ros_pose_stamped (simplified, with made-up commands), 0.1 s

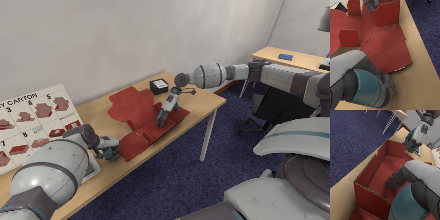R 689 -1 840, 2 4 -100, -16 99 3, 119, tips 22 -16 150, 30 130 153, 6 131 155. L 664 394 817, 2 18 -98, -39 91 16, 0, tips 47 -79 126, 30 -53 81, 8 -50 81. Base. Camera 144 453 1480, 62 -48 -62, -62 -78 -1
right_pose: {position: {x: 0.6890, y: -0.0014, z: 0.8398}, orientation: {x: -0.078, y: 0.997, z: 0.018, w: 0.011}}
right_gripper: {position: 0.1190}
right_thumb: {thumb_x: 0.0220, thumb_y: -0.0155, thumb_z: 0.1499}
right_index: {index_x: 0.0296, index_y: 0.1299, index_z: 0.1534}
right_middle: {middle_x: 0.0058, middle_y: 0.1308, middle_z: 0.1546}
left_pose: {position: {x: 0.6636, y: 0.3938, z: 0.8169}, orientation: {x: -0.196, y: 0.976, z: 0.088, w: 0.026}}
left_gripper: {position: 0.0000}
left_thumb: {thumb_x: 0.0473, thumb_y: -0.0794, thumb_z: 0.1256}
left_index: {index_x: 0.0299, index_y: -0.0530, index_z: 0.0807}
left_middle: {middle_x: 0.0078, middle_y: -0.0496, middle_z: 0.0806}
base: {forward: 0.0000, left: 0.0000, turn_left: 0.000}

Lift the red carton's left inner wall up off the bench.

right_pose: {position: {x: 0.6880, y: -0.0018, z: 0.8137}, orientation: {x: -0.075, y: 0.997, z: 0.014, w: 0.001}}
right_gripper: {position: 0.1105}
right_thumb: {thumb_x: 0.0248, thumb_y: -0.0087, thumb_z: 0.1520}
right_index: {index_x: 0.0296, index_y: 0.1307, index_z: 0.1534}
right_middle: {middle_x: 0.0049, middle_y: 0.1280, middle_z: 0.1564}
left_pose: {position: {x: 0.6681, y: 0.3837, z: 0.8119}, orientation: {x: -0.196, y: 0.976, z: 0.091, w: 0.024}}
left_thumb: {thumb_x: 0.0446, thumb_y: -0.0806, thumb_z: 0.1273}
left_index: {index_x: 0.0300, index_y: -0.0527, index_z: 0.0805}
left_middle: {middle_x: 0.0078, middle_y: -0.0496, middle_z: 0.0805}
